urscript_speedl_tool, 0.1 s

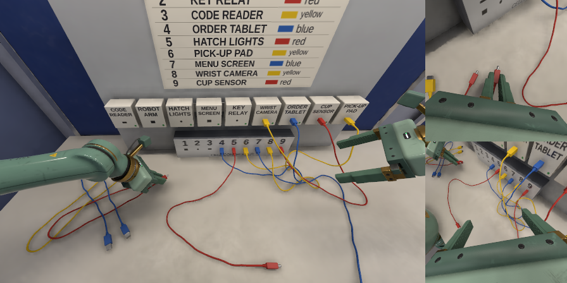R 307 288 237, -55 77 32, 51 0 86, 108. L -172 448 286, 37 87 34, 66 1 -75, 11. Base. Head -3 44. Camera 500, 0 70 72, 100 0 0

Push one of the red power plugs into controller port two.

speedl(in_tool([0.000, 0.000, 0.000, 0.00, 0.00, 0.00]), a=5) # right
rq_move(5) # right
speedl(in_tool([0.082, 0.037, 0.037, 0.36, -0.05, -0.56]), a=5) # left
rq_move(255) # left
set_base([0.000, 0.000, 0.00])
set_head([0.00, 0.00])
